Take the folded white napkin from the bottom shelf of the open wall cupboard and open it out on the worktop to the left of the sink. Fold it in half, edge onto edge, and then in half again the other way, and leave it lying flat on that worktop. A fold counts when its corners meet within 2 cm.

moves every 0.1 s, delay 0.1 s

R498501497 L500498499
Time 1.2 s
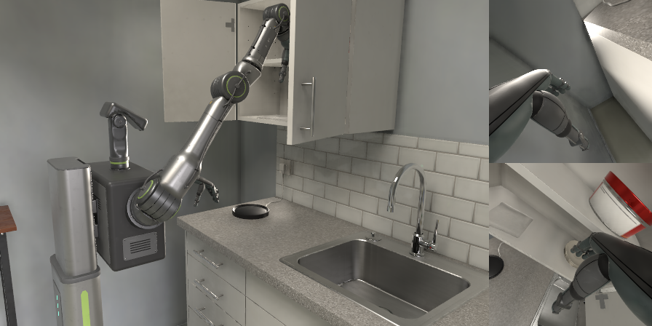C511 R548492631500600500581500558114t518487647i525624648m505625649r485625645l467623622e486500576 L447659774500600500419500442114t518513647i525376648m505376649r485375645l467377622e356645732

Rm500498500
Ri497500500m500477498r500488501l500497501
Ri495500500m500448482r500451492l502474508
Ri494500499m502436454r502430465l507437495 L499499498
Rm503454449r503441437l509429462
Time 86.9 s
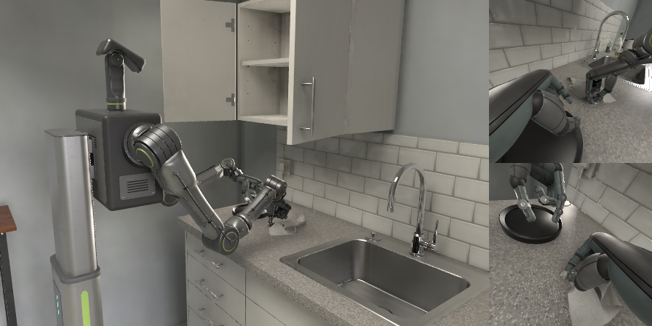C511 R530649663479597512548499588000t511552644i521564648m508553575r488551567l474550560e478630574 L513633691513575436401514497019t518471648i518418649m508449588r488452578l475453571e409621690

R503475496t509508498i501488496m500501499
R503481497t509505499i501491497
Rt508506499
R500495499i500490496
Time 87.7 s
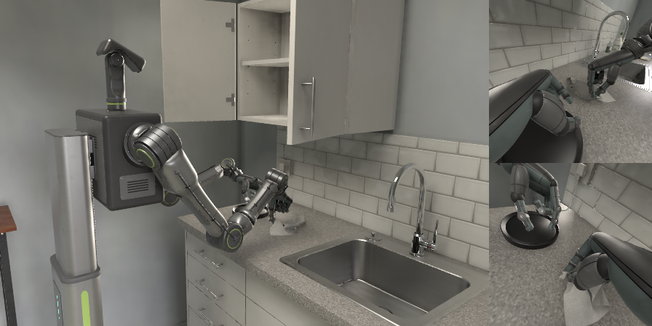C511 R531641662479597512548499588000t510550646i520564648m508554574r488551567l474550560e482628575 L513633691513575436401514497019t518471648i518418649m508449588r488452578l475453571e409621690

hold
R500481497502501502500t508507498i501491497 L493496501498497501500
R500462494504501504500t508506499i501492497 L487493502496494502500
R501445492506502505500t508505499i501493498 L481490504494492502500
R499441491507502505500t508506499i501493497 L479489503494491502500
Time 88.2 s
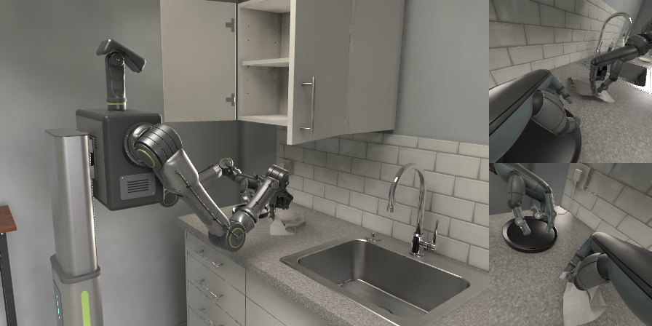C511 R531635661477596515549498587000t510550646i520564648m508553575r488551567l474550560e484627575 L511632691514574434401512492019t518471648i518418649m508449588r488452578l475453571e407622691

R499440491507502505500t508508498i501491497 L479488503494491503500
R498440491507502506500t508510497i501490496 L480489501494491503500
R496439490507503505500t508512497i502488496 L483490499494492502500
R494438489507505504500t508513496i502487495 L486492498493492501500
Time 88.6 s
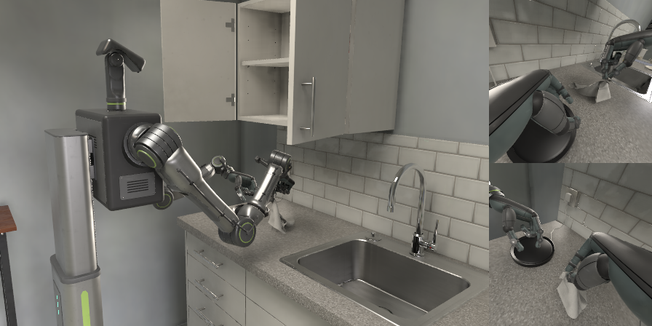C511 R530618659473594522551494586000t511549646i520563648m508553575r488551567l474550560e493623573 L506628692519570432402509483019t518471648i518418649m508449588r488452578l475453571e400626692

R491436489507506504500t509515495i503485494 L488492497493493501500
R490436489507506503500 L489492496494493501500
R488436489507506503500 L489492494494493501500
R489436488507506503500 L489492493494493501500
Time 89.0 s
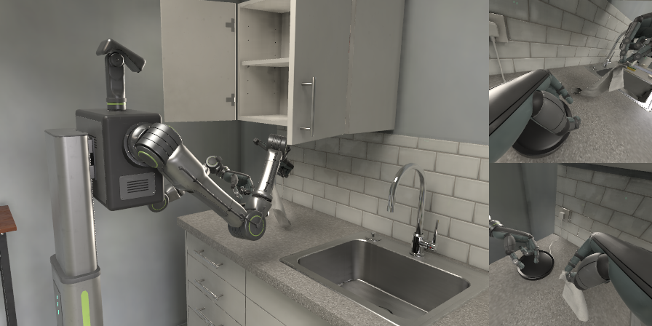C511 R528594656471590533557489581000t512550646i521563649m508553575r488551567l474550560e501617571 L502625691524565428404506473019t518471648i518418649m508449588r488452578l475453571e394629691

R488435488507506503500 L489493493494493501500
R488436488507506504500 L490492493494494500500
R488436489507506503500 L490493493494494500500
R489440490507505503500 L490493494494494500500
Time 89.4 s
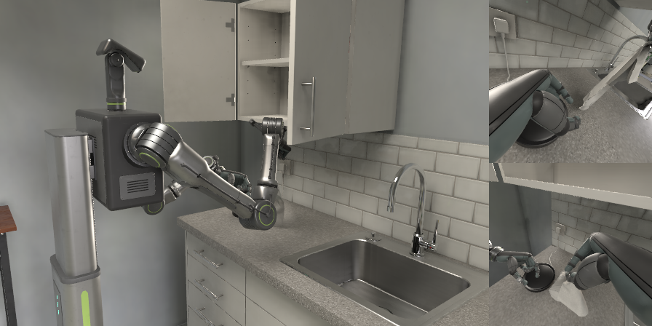C511 R524574653471586542564484576000t512549646i521563648m508553575r488551567l474550560e510608571 L498623689530560426406503465019t518471648i518418649m508449588r488452578l475453571e390631689

R492456492505504502500 L493494495
R495476495
L498498498499499500500
Rt507509498i500491497
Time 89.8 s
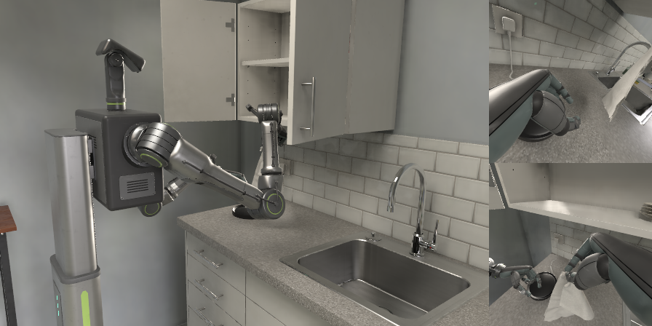C511 R522560651471583548567482572000t512549646i521563648m508553575r488551567l474550560e518598572 L497621688533557425408501460019t518471648i518418649m508449588r488452578l475453571e386633688

Rt506505499i499495498
Rt507505499
Rt507506499
hold
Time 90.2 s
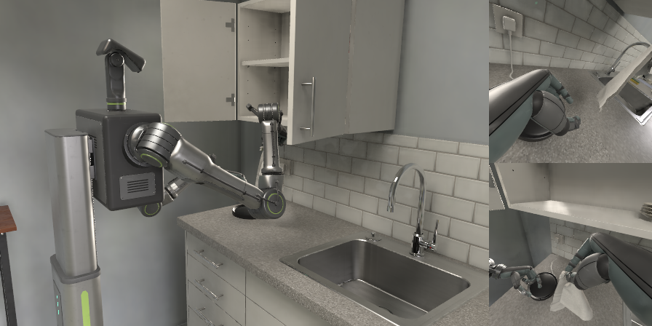C511 R522560651471583548567482572000t512549647i520563649m508553575r488551567l474550560e518598572 L497621688533557425408501460019t518471648i518418649m508449588r488452578l475453571e386633688

R499499499
hold
hold
Ri501494498
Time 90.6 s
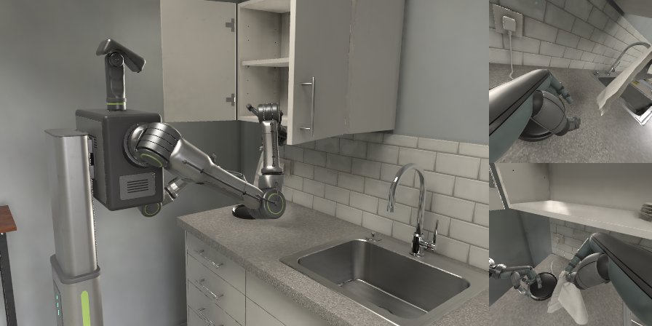C511 R522560651471583548567482572000t512548647i520563649m508553575r488551567l474550560e518598572 L497621688533557425408501460019t518471648i518418649m508449588r488452578l475453571e386633688

hold
hold
hold
hold
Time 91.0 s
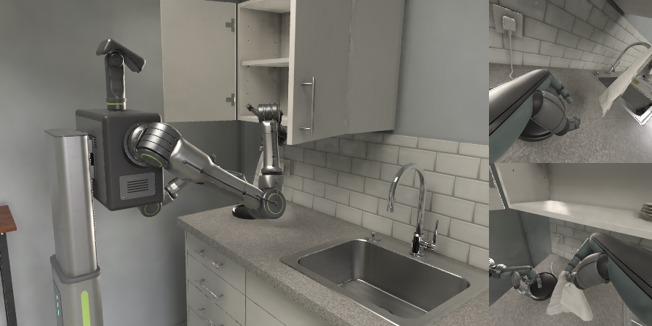C511 R522560651471583548567482572000t512548647i520563649m508553575r488551567l474550560e518598572 L497621688533557425408501460019t518471648i518418649m508449588r488452578l475453571e386633688

hold
hold
hold
hold
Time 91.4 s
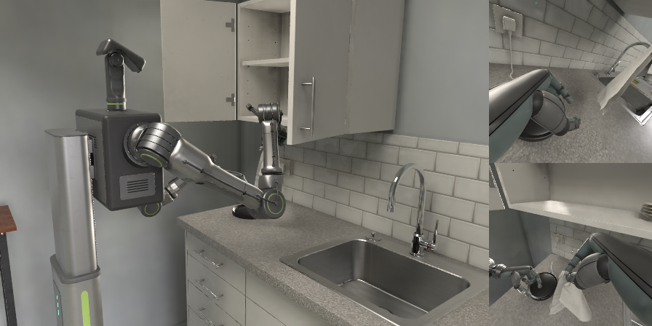C511 R522560651471583548567482572000t512548647i520563649m508553575r488551567l474550560e518598572 L497621688533557425408501460019t518471648i518418649m508449588r488452578l475453571e386633688

hold
hold
hold
hold
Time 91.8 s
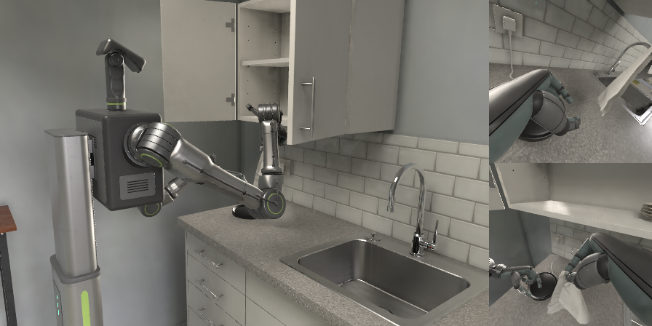C511 R522560651471583548567482572000t512548647i520563649m508553575r488551567l474550560e518598572 L497621688533557425408501460019t518471648i518418649m508449588r488452578l475453571e386633688

hold
hold
hold
hold
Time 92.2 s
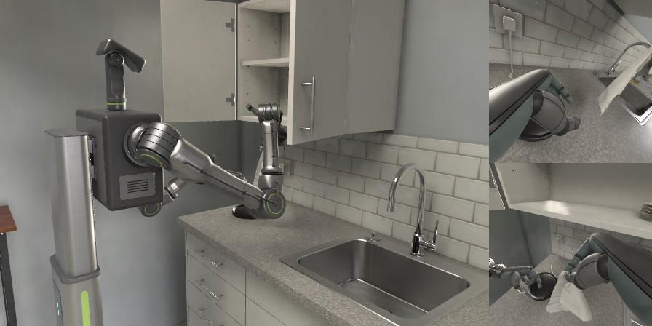C511 R522560651471583548567482572000t512548647i520563649m508553575r488551567l474550560e518598572 L497621688533557425408501460019t518471648i518418649m508449588r488452578l475453571e386633688

hold
hold
hold
hold
